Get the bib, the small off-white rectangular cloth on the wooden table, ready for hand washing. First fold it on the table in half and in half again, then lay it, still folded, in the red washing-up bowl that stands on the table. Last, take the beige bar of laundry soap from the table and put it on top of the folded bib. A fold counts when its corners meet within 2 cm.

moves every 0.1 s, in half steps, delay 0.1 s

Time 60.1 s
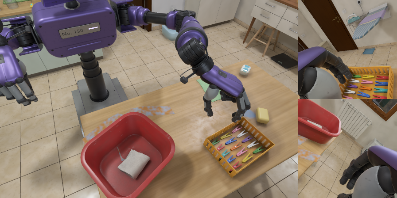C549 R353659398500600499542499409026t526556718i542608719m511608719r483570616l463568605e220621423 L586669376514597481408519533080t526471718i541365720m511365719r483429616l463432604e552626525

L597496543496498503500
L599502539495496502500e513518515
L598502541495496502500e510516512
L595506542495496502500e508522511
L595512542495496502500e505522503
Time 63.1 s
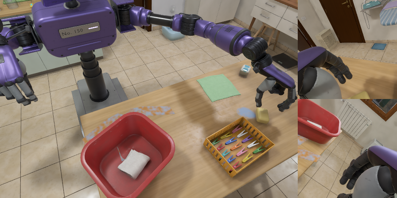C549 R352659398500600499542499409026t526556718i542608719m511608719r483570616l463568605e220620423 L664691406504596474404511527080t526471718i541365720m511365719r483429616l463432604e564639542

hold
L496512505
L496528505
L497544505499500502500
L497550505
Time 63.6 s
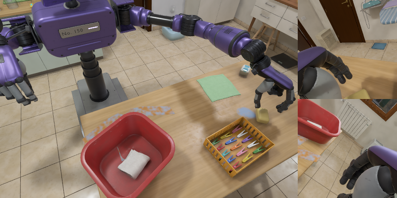C549 R352659398500600499542499409026t526556718i542608719m511608719r483570616l463568605e220620423 L664695406504596474404511527080t526471718i541365720m511364719r483429616l463432604e565641543

L496546505
L496538505e484518461
L497536505
L498532504
L498530504
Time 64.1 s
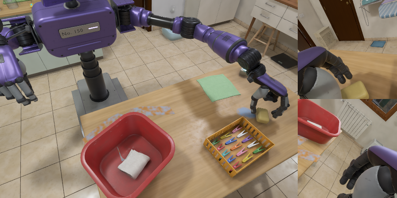C549 R352659398500600499542499409026t526556718i542608719m511608719r483570616l463568605e220620423 L664707407503596474404511527080t526471718i541365720m511365719r483429616l463432604e566646544

L496522503
L496510505
L496500505
hold
hold
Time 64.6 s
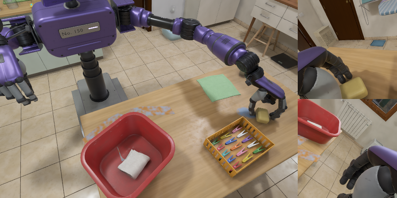C549 R352659398500600499542499409026t526556718i542608719m511608719r483570616l463568605e220620423 L664712407503596474404511527080t526471718i541365720m511365719r483429616l463432604e566649545

Lt501497500i500505500m500504500
Lt501496500i500506500m500505500
Li500506500
Lt500496500i500506500m500505500
Lt500496500i500506500m500505500
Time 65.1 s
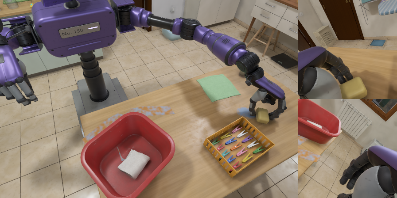C549 R352659398500600499542499409026t526556718i542608719m511608719r483570616l463568605e220620423 L664712407503596474404510527071t526468718i541371720m511369719r483429616l463432604e566649545

Lt500496500i500506500
Lt500496500i500501500m500504500
Lt500496500m500504500
Lt500496500m500504500
Lt500496500m500504500
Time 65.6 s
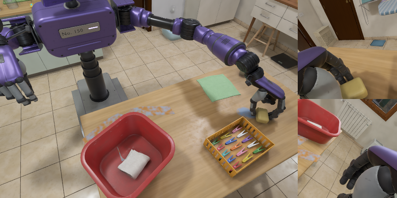C549 R352659398500600499542499409026t526556718i542608719m511608719r483570616l463568605e220620423 L664712407503596474404511527060t527462718i541376720m511376719r483429616l463432604e566649545

Lt499500500i500501500m501500500
Lt500491499i500506499m500504499r500500497l500499498
Lt501480496i499511498m500509497r500500495l501499496
Lt502472494i499514497m499513496r500500495l501499495
Lr500500495l501499496
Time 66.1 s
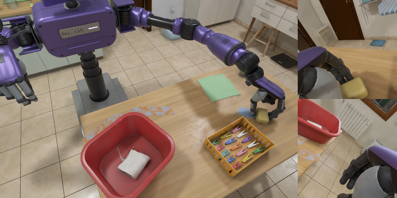C549 R352659398500600499542499409026t526556718i542608719m511608719r483570616l463568605e220620423 L664712407503596474404510527055t526459718i541378719m511378719r483429612l463431601e566649545

Lt502472494i498515497m499515496r500500495l501499496
Lr499499495l501499496
Lt502472493m500514496r499499495l501499496
Li499514497r499499495l500499496
L496494503r500499495l500499496
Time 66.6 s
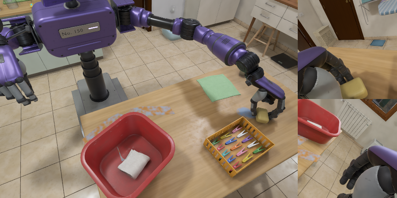C549 R352659398500600499542499409026t526556718i542608719m511608719r483570616l463568605e220620423 L664712407503596474404510527054t526459718i541379719m511379719r483429605l463429594e566649545

L496476503
L496454503r500498496l500499497
L496432505
L492424503
L479424497502502501500r499497498l500499499
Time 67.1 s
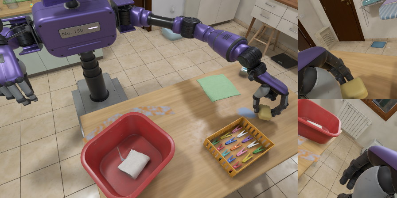C549 R352658398500600499542499409026t526556718i542608719m511608719r483570616l463568605e220620423 L664702407503596473404511527054t526459718i542379719m511379719r483427599l462428590e566646545

L464428491e475468455
L444428482500504500500
L426428477500506500500
L416430472502506501500
L415434470502506501500
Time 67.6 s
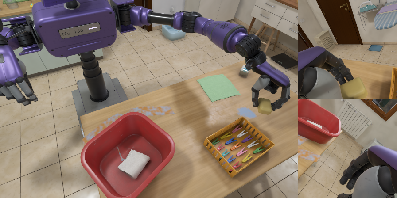C549 R353658398500600499542499409026t526556718i542608719m511608719r483570616l463568605e220621423 L650683402504596472405512529054t526459718i542379719m511379719r482425598l461427589e566638547

L415436470503508504500e473472451
L414436471502508505500
L414432471502508505500
L412438470505508504500
L408448466503508504500e467478439
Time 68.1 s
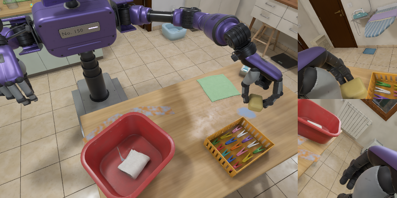C549 R352659398500600499542499409026t526556718i542608719m511608719r483570616l463568605e220620423 L627666394503596472407512533054t526459718i542379719m511379719r482425598l461427589e565630545

L403460466503508504500e467480444
L399472466501508503500e470488443
L397480465501508503500t503472493e470494443
L397492465504508502500e466500441
L396498463504508502500e466500441
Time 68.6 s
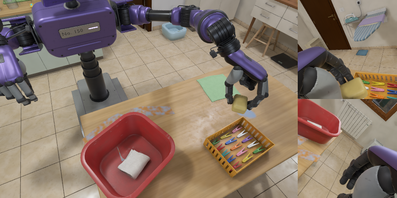C549 R352659398500600499542499409026t526556718i542608719m511608719r483570616l463568605e220621423 L601658384501596472408512539054t527459718i542379719m511379719r482425598l461427589e561625540

L396498463501508503500
L395496464501508503500
L395496464503508504500
L395498464503508504500e458500435
L396498463501508503500e458496440
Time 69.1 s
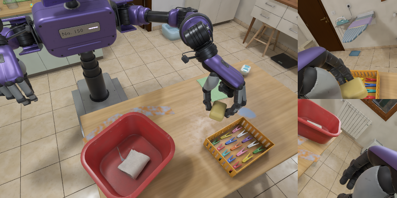C549 R352659398500600499541499409026t526556718i542608719m511608719r483570616l463568605e220621423 L573658374499596473411511544054t527459718i542379719m511379719r482425598l461427589e556624531

L397496465502508501500e455500438
L396494467502508501500e453502437
L397496465499508502500e451504436
L397498465499508502500e448506437
L397498465500508500500e447506436
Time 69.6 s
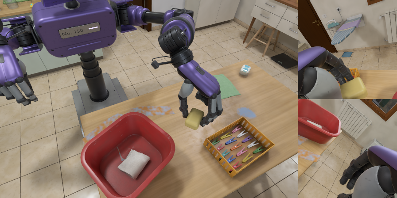C549 R352659398500600499541499409026t526556718i542608719m511608719r483570616l463568605e220621423 L544658363497596474414511549054t527459718i542379719m511379719r482425598l461427589e547621519

L397496465500508500500e442504436
L397494465499508502500e441506438
L399494466499508502500e439506439
L399498466499506502500e434506439
L398496468497506501500e433504441
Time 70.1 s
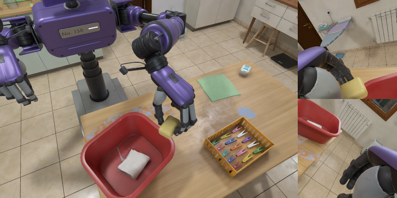C549 R353659398500600499541499409026t526556718i542608719m511608719r483570616l463568605e220620423 L516659353495597475417510555054t527459718i542379719m511379719r482425598l461427589e534620507

L398500468498506499500e433512445
L402512468498506499500e431518444
L404530469498506499500e434526448
L416552472497506501500e448538457
L427568476496506500500
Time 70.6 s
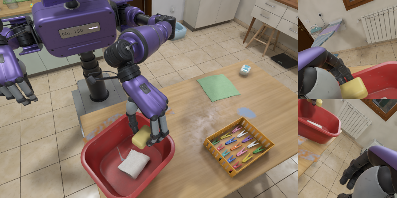C549 R352659398500600499541499409026t526556718i542608719m511608719r483570616l463568605e220621423 L489664344494597476420509559054t527459718i542379719m511379719r482425598l461427589e518619494

L450572480
L465574485497502501500
L479572488e479552479
L489568490e485546486
L497566492497502501500e490550488
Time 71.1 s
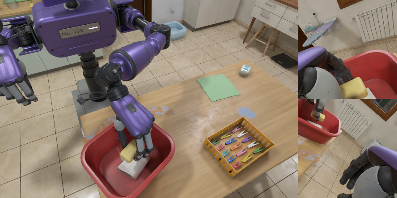C549 R352659398500600499541499409026t526556718i542608719m511608719r483570616l463568605e220621423 L477685338494597475421510561054t527459718i542379719m511379719r482425598l461427589e511630488

L502562492e488550488
L504558495499500502500e486550487
L502544496e486540489
L502520501e486526491
L500500504
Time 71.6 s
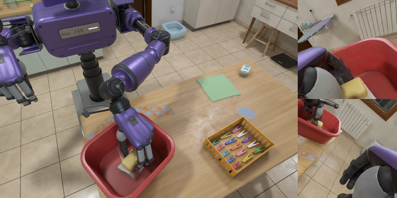C549 R353659398500600499542499409026t526556718i542608719m511608719r483570616l463568605e220621423 L477701335492597475422510562054t527459718i542379719m511379719r482425598l461427589e511638487

hold
hold
hold
hold
hold
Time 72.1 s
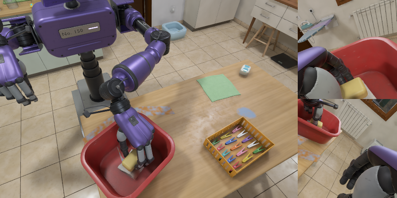C549 R352659398500600499542499409026t526556718i542608719m511608719r483570616l463568605e220621423 L478701335493596475422510561054t527459718i542379719m511379719r482425598l461427589e512639487

L500496504
hold
hold
Lt504471493
hold
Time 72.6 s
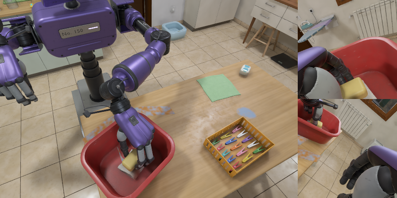C549 R352659398500600499542499409026t526556718i542608719m511608719r483570616l463568605e220621423 L478701336493596475422510561054t527459718i542379719m511379719r482425598l461427589e512639487

L498502504
L498514504
L499522502
L499522502
L498514504
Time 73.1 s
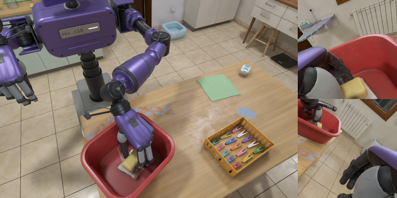C549 R352659398500600499541499409026t526556718i542608719m511608719r483570616l463568605e220621423 L478705336493597475422510561054t528459718i542379719m511379719r482425598l461427589e512641487

hold
hold
L499498502
hold
Lt501485497i499507499m499507498
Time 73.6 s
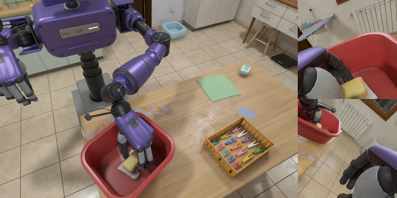C549 R352659398500600499541499409026t526556718i542608719m511608719r483570616l463568605e220621423 L478706336493596475422510561054t528459718i542379719m511379719r482425598l461427589e512642487

L498498504t500499500i500501500m500501500
Lt500502500i500499500m500499500
Lt500503500i500497500m500497500
Lt500503500i500496500m500496500
Lt500507500i500492500m500492500r500501503l500501503
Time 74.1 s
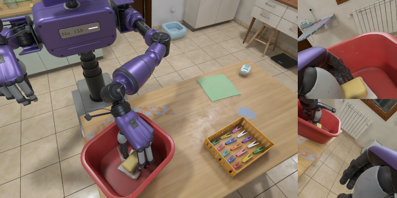C549 R352659398500600499542499409026t526556718i542608719m511608719r483570616l463568605e220621423 L478706336493596475422510561060t528462718i542376720m511376719r482425598l461427589e512642487

L499498502t499506500i500492500m500492500r501506506l502505505
Li500495500r500503510l501502507
Lm500498500r500501506l502503510
Lt499500500r500501504
L498486504r500500504l501501507
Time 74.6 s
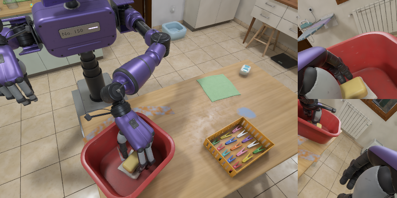C549 R352659398500600499542499409026t526556718i542608719m511608719r483570616l463568605e220621423 L478706336493596475422510561074t527468718i542368720m511368719r483428607l462431599e512642487

L499470502
L499454502r500500504l501500503e478486489
L498446504r500500504e477478489
L498440508r500500504
L499434511r500500503
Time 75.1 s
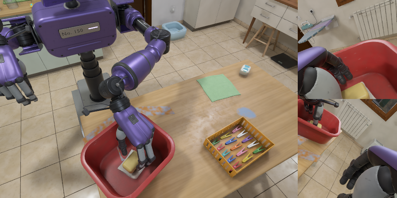C549 R352659398500600499542499409026t526556718i542608719m511608719r483570616l463568605e220620423 L478696336493596474422510561074t526468718i542368720m511368719r483429613l463432604e512637487

L498422517
L497406525e489464499
L494404544e501458507
L491412564
L488434583
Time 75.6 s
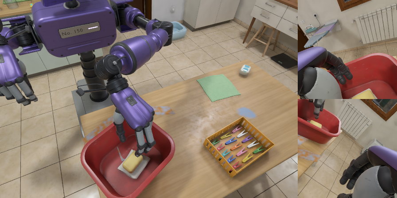C549 R352659398500600499542499409026t526556718i542608719m511608719r483570616l463568605e220620423 L477673343493596473422511561074t526468718i542368720m511368719r483429615l463432605e515626491

L489454595
L488464601e539488530
L488464603e532486529
L487464600e529488527
L489470595e523492522
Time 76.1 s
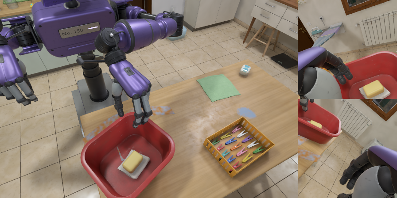C549 R352659398500600499542499409026t526556718i542608719m511608719r483570616l463568605e220621423 L474661370493595470421514560074t526468718i542368720m511368719r483429615l463432605e530620503

L492474576e514492516
L493484555
L495492529
L497494512
hold
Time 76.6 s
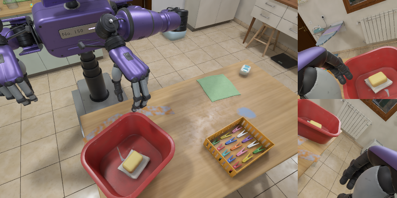C549 R352659398500600499542499409026t526556718i542608719m511608719r483570616l463568605e220621423 L473656385493596472422512561074t526468718i542368720m511368719r483429615l463432605e537616510

hold
L499500502
hold
hold
hold
L499500502
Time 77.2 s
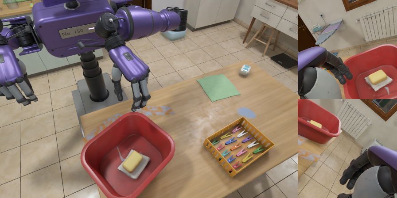C549 R352659398500600499542499409026t526556718i542608719m511608719r483570616l463568605e220621423 L473656385493597475422510561074t526468718i542368720m511368719r483429615l463432605e536616510

hold
hold
hold
hold
hold
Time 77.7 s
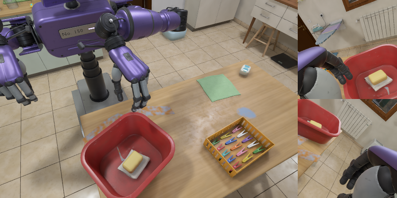C549 R352659398500600499542499409026t526556718i542608719m511608719r483570616l463568605e220621423 L473657385493596475422510561074t526468718i542368720m511368719r483429615l463432605e536616510

hold
hold
hold
hold
hold
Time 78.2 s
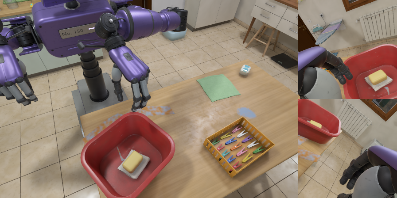C549 R352659398500600499542499409026t526556718i542608719m511608719r483570616l463568605e220621423 L473657385493596475422510561074t526468718i542368720m511368719r483429615l463432605e536616510

done
